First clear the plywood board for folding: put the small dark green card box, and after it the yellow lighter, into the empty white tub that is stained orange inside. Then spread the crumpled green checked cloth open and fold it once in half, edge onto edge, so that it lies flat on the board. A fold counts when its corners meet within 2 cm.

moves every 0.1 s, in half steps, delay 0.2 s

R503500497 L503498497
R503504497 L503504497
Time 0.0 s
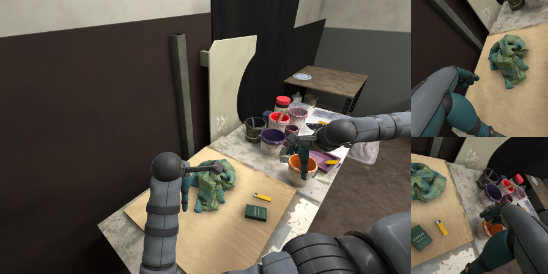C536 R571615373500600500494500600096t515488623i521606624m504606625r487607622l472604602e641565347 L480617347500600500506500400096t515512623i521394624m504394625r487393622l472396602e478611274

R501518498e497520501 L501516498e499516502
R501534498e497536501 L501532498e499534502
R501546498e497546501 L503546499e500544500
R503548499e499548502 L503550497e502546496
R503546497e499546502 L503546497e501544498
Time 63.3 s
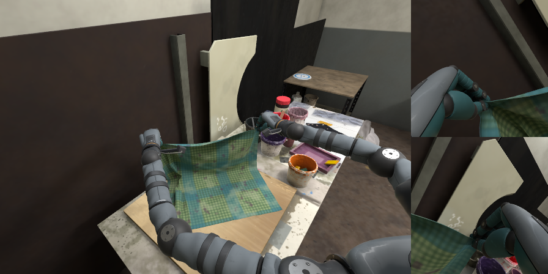C536 R555625442474581552480443580000t515542625i524547625m505547625r490543556l478542551e620595349 L444625418487577563523564427000t516459625i525451625m505453625r490457556l478458551e479612308

hold
hold
hold
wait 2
R507474479 L513476480499504497500
R508448462500498500500 L523454462494508493500
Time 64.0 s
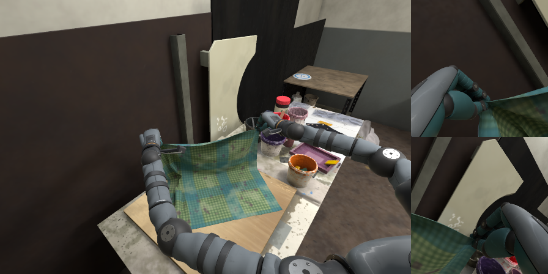C536 R555625442474581552480443580000t515542625i524547625m505547625r490543556l478542551e620595349 L444625418487577563523564427000t516459625i525451625m505453625r490457556l478458551e479612308

R511426446 L530436447492512492500
R509418439499498497500 L535428441491514492500
R509414439 L537424440490514489500
R509412440 L536426442488516488500
R509412440496498498500 L536426442488516488500
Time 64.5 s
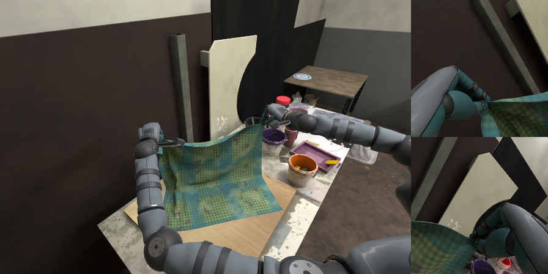C536 R557605429474582552479443579000t515542625i524547625m505547625r490543556l478542551e632581347 L452609405499582558519557420000t516459625i525451625m505453625r490457556l478458551e474605297

R509412440 L539428441488518488500
R509412440499498497500 L546436439488518488500
R509412440 L555446443487520485500
R509412440499498497500 L561464450483522479500
R508412442 L565484461483524475500
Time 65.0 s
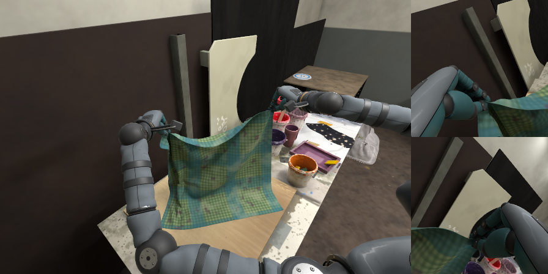C536 R559581413475583551477444580000t515542625i524547625m505547625r490543556l478542551e638566340 L464591389518587547512545412000t516458625i525451625m505453625r490457556l478458551e473600294

R506412441498498499500 L564506473481522468500
R503410443 L564524484481520463500e503502508
R501410444502500496500 L564540493481520463500
R499410443506500496500 L566552498483520464500
R496410444508500497500 L569564502483520464500
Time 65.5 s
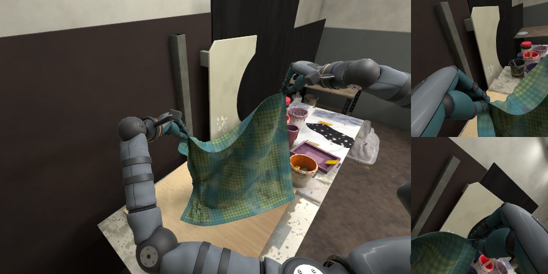C536 R560557398476583550475445580000t515542625i524547625m505547625r490543556l478542551e637555331 L482594382551582525503527404000t516458625i525451625m505453625r490457556l478458551e473600295

R495410446508500497500 L570570505482520466500
R494410445508500497500 L571570507482520466500
R492412448507500499500 L571568507482518466500
R492428457507500499500 L570564505483516469500
R497450468507500499500 L568558504486516472500
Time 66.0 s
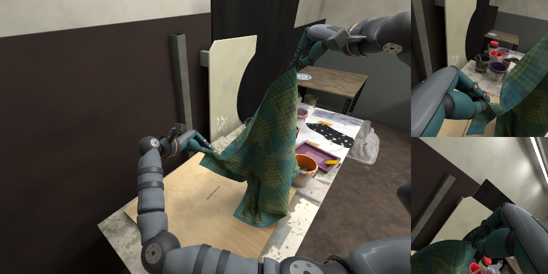C536 R557530382478580556473440575000t514542625i524547625m505547625r490543556l478542551e629545321 L504614383580560498490510401000t516458625i525451625m505453625r490457556l478458551e474608298

R501474483 L565550502489512475500
L560542502491508481500
L559538500492508483500e510522511
L559538500494506484500
L560536498494506484500
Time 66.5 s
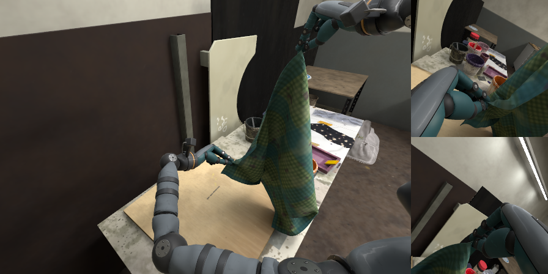C536 R557525380479579558473438574000t514542625i524547625m505547625r490543556l478542551e626543317 L520625384589542485482504402000t516458625i525451625m505453625r490457556l478458551e477616302

L563534497492506483500
L562534499492506483500
L562534499494508484500
L555530500495506487500
L542524499494504489500
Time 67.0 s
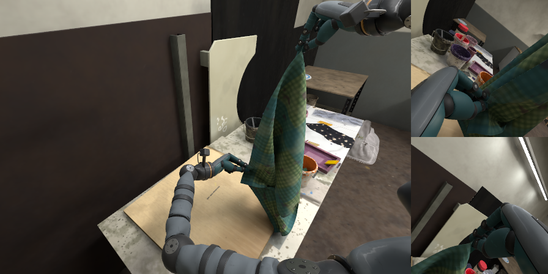C536 R557525380479579558473438574000t514542625i524547625m505547625r490543556l478542551e626543317 L538635384594525477475501403000t516458625i525451625m505453625r490457556l478458551e481625305

R502498496 L526514496
hold
hold
hold
hold
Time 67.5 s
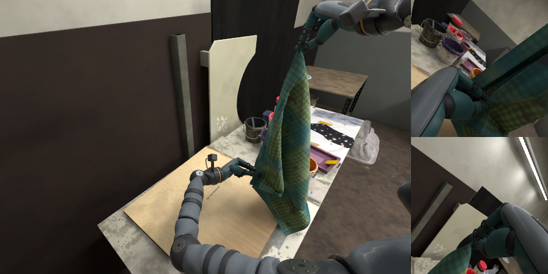C536 R557525380479579558473438574000t514542625i524547625m505547625r490543556l478542551e626543317 L542638384595521475474500403000t516458625i525451625m505453625r490457556l478458551e484628307

hold
hold
R505498498
hold
hold
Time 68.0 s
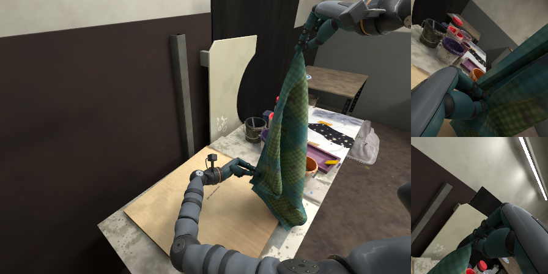C536 R557525380479579558473438574000t514542625i524547625m505547625r490543556l478542551e626543317 L542638384594521475474500403000t516458625i525451625m505453625r490457556l478458551e484628307

hold
hold
hold
hold
hold
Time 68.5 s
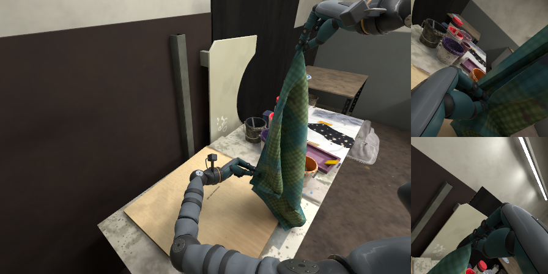C536 R557525380479579558473438574000t514542625i524547625m505547625r490543556l478542551e626543317 L542638384594521475474500403000t516458625i525451625m505453625r490457556l478458551e484628307

hold
hold
hold
hold
hold
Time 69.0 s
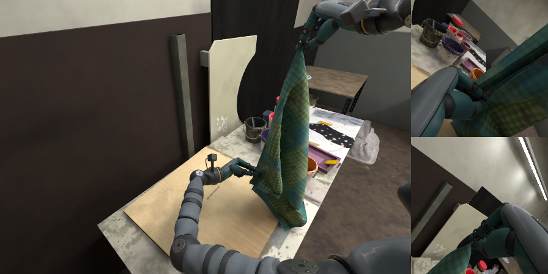C536 R557525380479579558473438574000t514542625i524547625m505547625r490543556l478542551e626543317 L542638384594521475474500403000t516458625i525451625m505453625r490457556l478458551e484628307

hold
hold
hold
hold
hold
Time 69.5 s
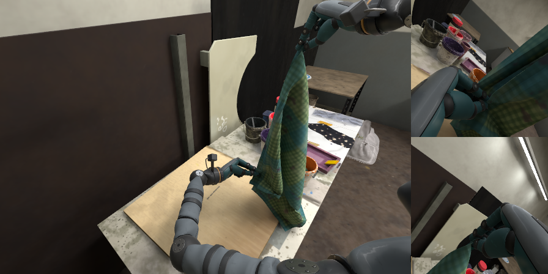C536 R557525380479579558473438574000t514542625i524547625m505547625r490543556l478542551e626543317 L542638384594521475474500403000t516458625i525451625m505453625r490457556l478458551e484628307

hold
hold
hold
hold
hold
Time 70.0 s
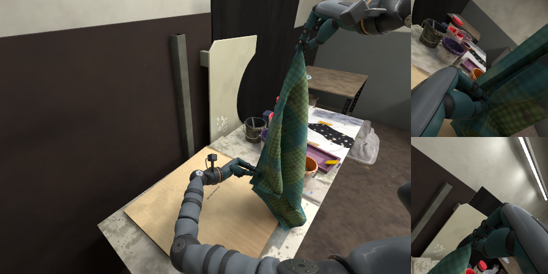C536 R557525380479579558473438574000t514542625i524547625m505547625r490543556l478542551e626543317 L542638384594521475474500403000t516458625i525451625m505453625r490457556l478458551e484628307

hold
hold
hold
hold
hold
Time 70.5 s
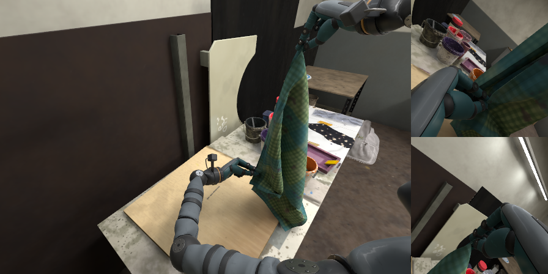C536 R557525380479579558473438574000t514542625i524547625m505547625r490543556l478542551e626543317 L542638384594521475474500403000t516458625i525451625m505453625r490457556l478458551e484628307

hold
hold
hold
hold
hold
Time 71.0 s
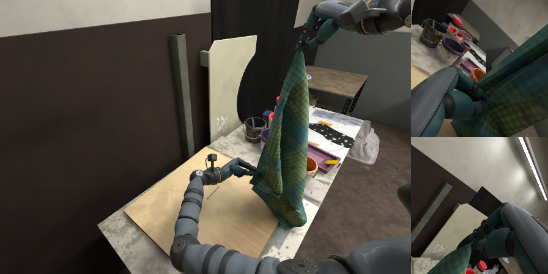C536 R557525380479579558473438574000t514542625i524547625m505547625r490543556l478542551e626543317 L542638384594521475474500403000t516458625i525451625m505453625r490457556l478458551e484628307

hold
hold
hold
hold
hold
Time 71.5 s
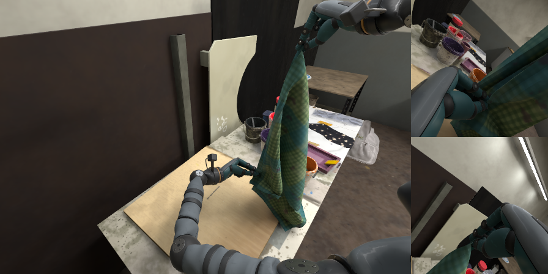C536 R557525380479579558473438574000t514542625i524547625m505547625r490543556l478542551e626543317 L542638384594521475474500403000t516458625i525451625m505453625r490457556l478458551e484628307

hold
hold
hold
hold
hold
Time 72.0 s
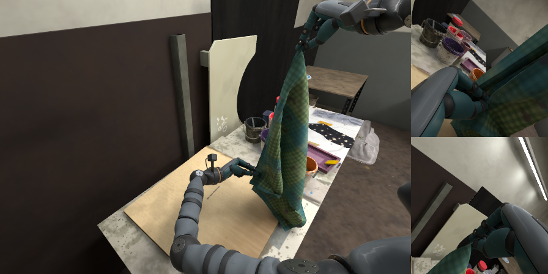C536 R557525380479579558473438574000t514542625i524547625m505547625r490543556l478542551e626543317 L542638384594521475474500403000t516458625i525451625m505453625r490457556l478458551e484628307

hold
hold
hold
hold
hold
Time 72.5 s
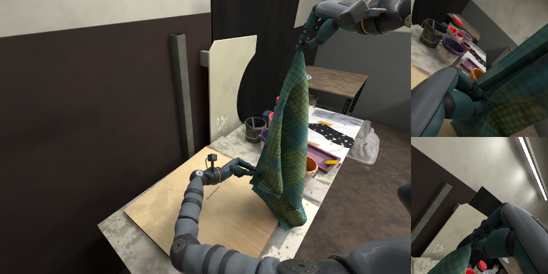C536 R557525380479579558473438574000t514542625i524547625m505547625r490543556l478542551e626543317 L542638384594521475474500403000t516458625i525451625m505453625r490457556l478458551e484628307

hold
hold
hold
hold
hold
hold
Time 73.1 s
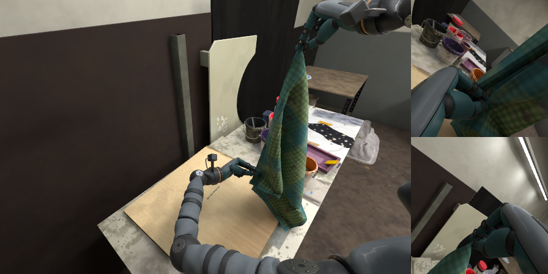C536 R557525380479579558473438574000t514542625i524547625m505547625r490543556l478542551e626543317 L542638384594521475474500403000t516458625i525451625m505453625r490457556l478458551e484628307

hold
hold
hold
hold
hold
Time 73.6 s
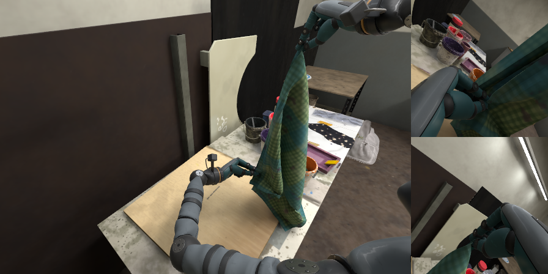C536 R557525380479579558473438574000t514542625i524547625m505547625r490543556l478542551e626543317 L542638384594521475474500403000t516458625i525451625m505453625r490457556l478458551e484628307

hold
hold
hold
hold
hold
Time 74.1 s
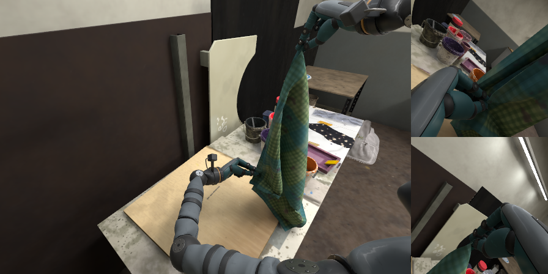C536 R557525380479579558473438574000t514542625i524547625m505547625r490543556l478542551e626543317 L542638384594521475474500403000t516458625i525451625m505453625r490457556l478458551e484628307

hold
Lt501485494i497506497m501504496r500500501l500501501
Lt500497498i499498500m501496499r500503503l501502505
Lt499506499i500489501m501489500r500502506l501503506
Lt499509500i500489501m500489500r500501508l501502507
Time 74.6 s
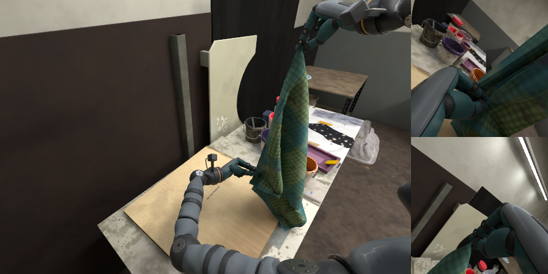C536 R557525380479579558473438574000t514542625i524547625m505547625r490543556l478542551e626543317 L542638384594521475474500403000t516457624i525450626m506451625r490458557l478459552e484628307

Lt499510500i498492499m500490500
Lt500505500i498497499m500496500r500500504
Li499500499m500500501
Lt500502500i500498500m500499500
Lt500505500i500496500m500496500
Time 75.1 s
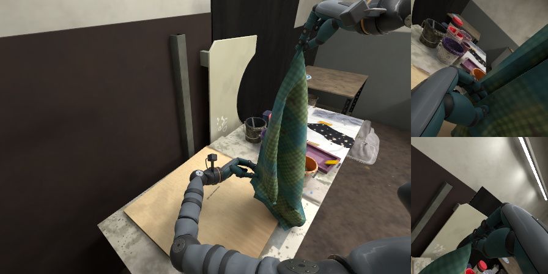C536 R557525380479579558473438574000t514542625i524547625m505547625r490543556l478542551e626543317 L542638384594521475474500403012t515466624i523439625m506439625r490460565l479461559e484628307

hold
hold
L503498499500502500500
L501508498500508500500
L501518498500516500500
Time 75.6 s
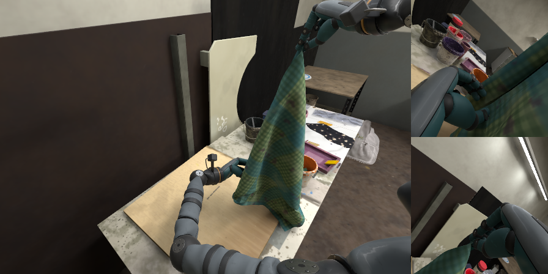C536 R557525380479579558473438574000t514542625i524547625m505547625r490543556l478542551e626543317 L542638384594521475474500403020t515471624i523436625m506435625r490460566l479461559e484628307

R503500499 L501524498500522500500
L503526499500524500500
L503526499502522501500
L501522498502518501500
L502512496500512500500
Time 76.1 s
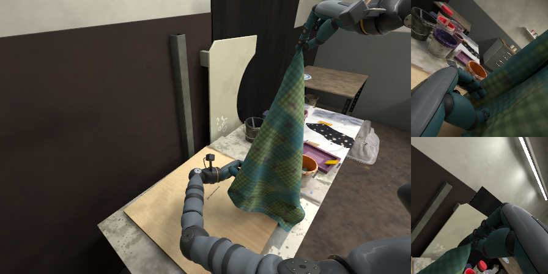C536 R557525380479579558473438574000t514542625i524547625m505547625r490543556l478542551e625543317 L541643384589521459458500409021t515471624i523436625m506435625r490460566l479461559e492630317

hold
hold
hold
hold
hold
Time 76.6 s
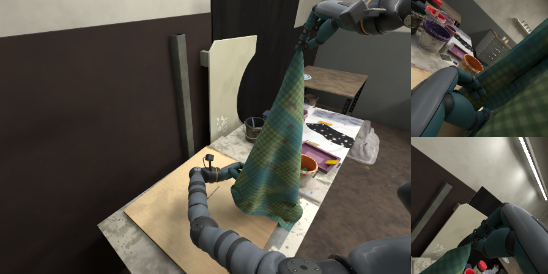C536 R557525380479579558473438574000t514542625i524547625m505547625r490543556l478542551e625543317 L541646384586521452451500413021t515471624i523436625m506435625r490460566l479461559e495630321

hold
hold
hold
hold
hold
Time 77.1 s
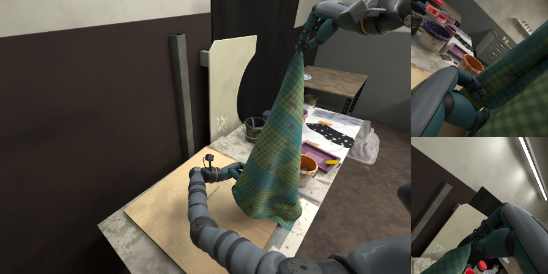C536 R557525380479579558473438574000t514542625i524547625m505547625r490543556l478542551e625543317 L541646384586521453452500413021t515471624i523436625m506435625r490460566l479461559e495630321

hold
hold
hold
hold
hold
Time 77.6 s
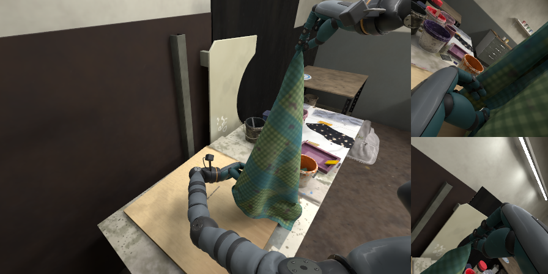C536 R557525380479579558473438574000t514542625i524547625m505547625r490543556l478542551e625543317 L541646384586521453452500413021t515471624i523436625m506435625r490460566l479461559e495630321

hold
hold
R503500497500492500500 L503498499t500502500i500497500m500497500
R505500498500484500500 L504498500t500504500i500496500m500496500
R507498499500478500500 L506498501t500507500i500492500m500493500
R508498497500474500500 Lt500503500i500497500m500497500
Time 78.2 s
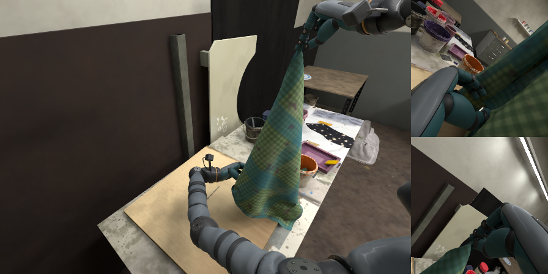C536 R557525380474579556467438572000t514542625i524547625m505547625r490543556l478542551e628544319 L541646384586521453452500413026t515474624i523432625m506432625r490460566l479461559e495630321

R505500498500472500500 L504496500t500507500i500494500m500494500
R505500498502470501500 L504496500t500503500i500498500m500497500
R505498498500472500500 Lt500508500i500492500m500492500
R505498498500474500500 L504498500t500502500i500498500m500498500
R503500497500480500500 Lt500507500i500493500m500494500
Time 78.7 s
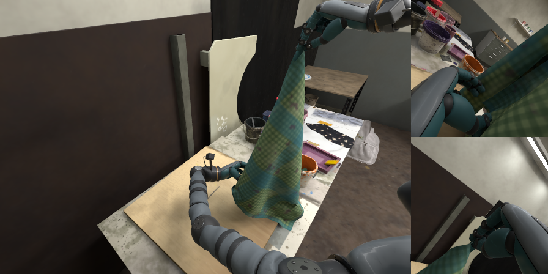C536 R557525380462579548451438562000t514542625i524547625m505548625r490543556l478542551e634548324 L542646385586521453452500413040t515481624i523426625m506425625r490460566l479461559e496629322

R505500498500486500500 Lm500496500
R503498497499492502500 L503498497m500496500
R503500497
R503500497
hold
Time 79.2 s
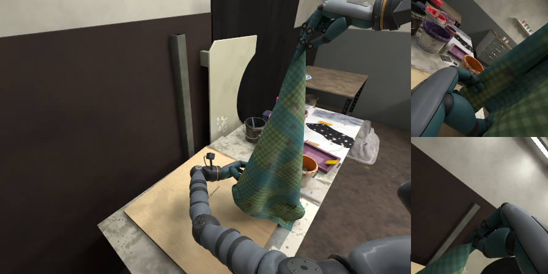C536 R557525380456579543444438556000t514542625i524547625m505548625r490543556l478542551e634550327 L542646385586521453452500413053t515487624i523419625m506419625r490460566l479461559e496629322

hold
hold
hold
hold
hold
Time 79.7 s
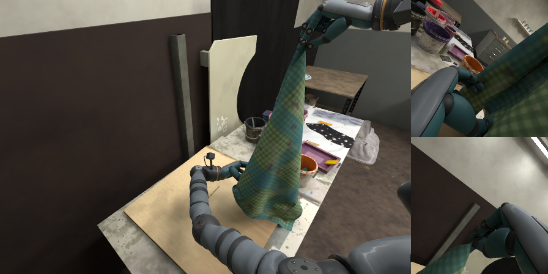C536 R557525380456579543444438556000t514542625i524547625m505548625r490543556l478542551e634550327 L542646385586521453452500413053t515487624i523419625m506419625r490460566l479461559e496629322

hold
hold
hold
hold
hold
hold
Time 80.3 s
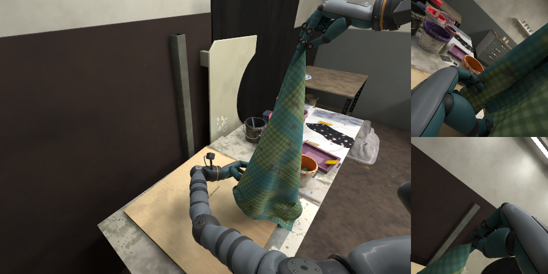C536 R557525380456579543444438556000t514542625i524547625m505548625r490543556l478542551e634550327 L542646385586521453452500413053t515487624i523419625m506419625r490460566l479461559e496629322

hold
hold
hold
hold
hold
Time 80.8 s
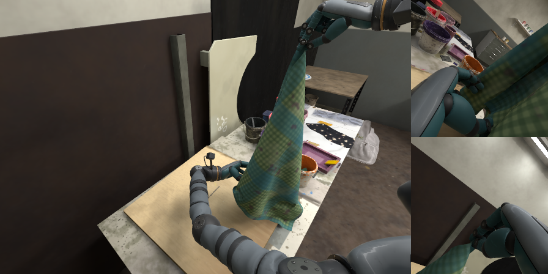C536 R557525380456579543444438556000t514542624i524547625m505548625r490543556l478542551e634550327 L542646385586521453452500413053t515487624i523419625m506419625r490460566l479461559e496629322

hold
hold
hold
hold
hold
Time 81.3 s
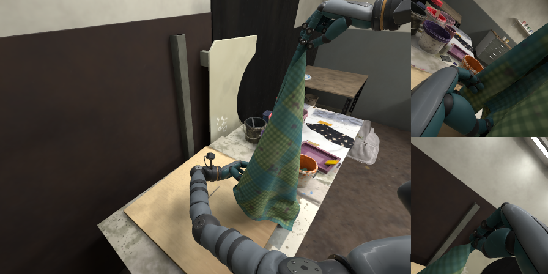C536 R557525380456579543444438556000t514542624i524547625m505548625r490543556l478542551e634550327 L542646385586521453452500413053t515487624i523419625m506419625r490460566l479461559e496629322

hold
hold
hold
hold
hold
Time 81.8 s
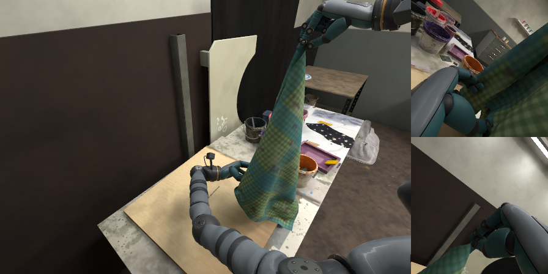C536 R557525380456579543444438556000t514542624i524547625m505548625r490543556l478542551e634550327 L542646385586521453452500413053t515487624i523419625m506419625r490460566l479461559e496629322

hold
hold
hold
hold
hold
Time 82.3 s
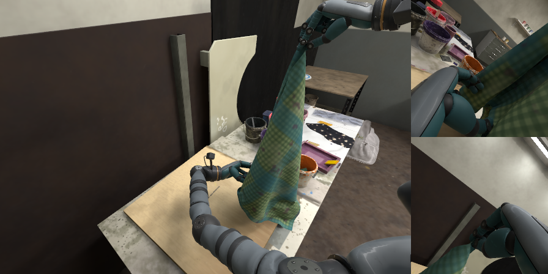C536 R557525380456579543444438556000t514542624i524547625m505548625r490543556l478542551e634550327 L542646385586521453452500413053t515487624i523419625m506419625r490460566l479461559e496629322

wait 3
L502498496500498500500t500499500i500501500m500501500
L504498495500490500500
L508498492500482500500t500497500i500503500m500503500
L510498491501480498500t501495500i500502500
L510498491501478498500t501489499i500505500m500505499r500500498l500499498
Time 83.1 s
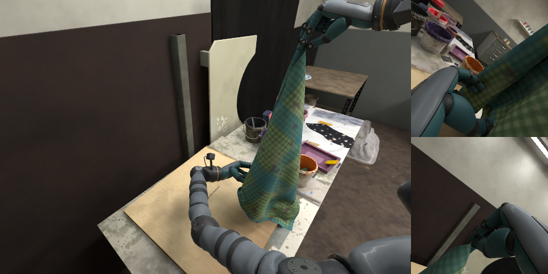C536 R557525380456579543444438556000t514542624i524547625m505548625r490543556l478542551e634550327 L543646385588521457456500410052t515487624i523420625m506420625r490460566l479461559e493631317

L510498491499478497500t501482497i500508499m500508498r500500497l500500497
L510498491499478497500t501484497i500509499m500508498
L512498492499478497500t501487498i499508499m500508499r500500497l501499497
L513498490498478499500t499510503i500499501m500499502r500500503l500500503
L511498490500478500500r500500502l500500502
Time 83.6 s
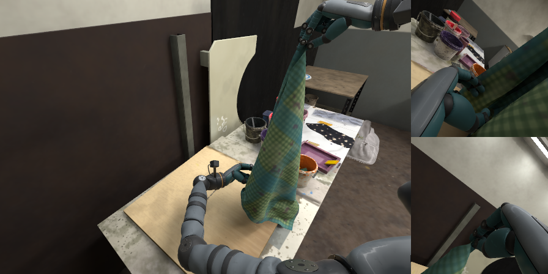C536 R557525380456579543444438556000t514542624i524547625m505548625r490543556l478542551e634550327 L545645384595519476475500403024t516468621i523429624m506429623r490460563l479461556e486633306

L510498491501480498500r499499503l500501502
L507498494501488498500r500500502l500500502
L503498497t500501500
Lr500500501
hold
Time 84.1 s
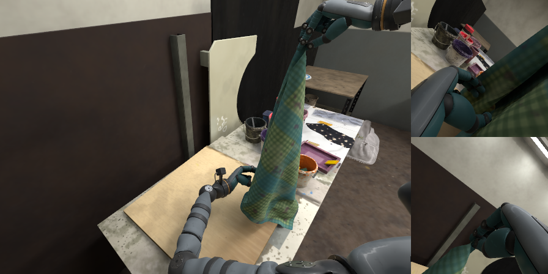C536 R557525380456579543444438556000t514542624i524547625m505548625r490543556l478542551e634550327 L547645383598518491491500400037t515479625i523427625m506427626r490460566l479461559e483633299

L503500497500500500500
hold
hold
hold
hold
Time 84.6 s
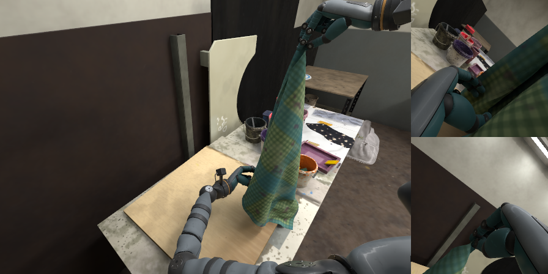C536 R557525380456579543444438556000t514542624i524547625m505548625r490543556l478542551e634550327 L547645384598517492491500400036t515479625i523427625m506427626r490460566l479461560e483634299

hold
hold
hold
hold
hold
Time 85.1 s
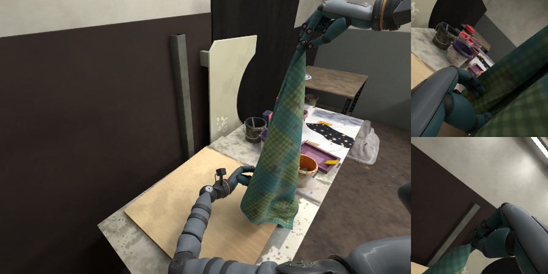C536 R557525380456579543444438556000t514542624i524547625m505548625r490543556l478542551e634550327 L547645383598517491491500400036t515479625i523427625m506427626r490460566l479461560e483634299

hold
hold
hold
hold
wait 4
L471494502
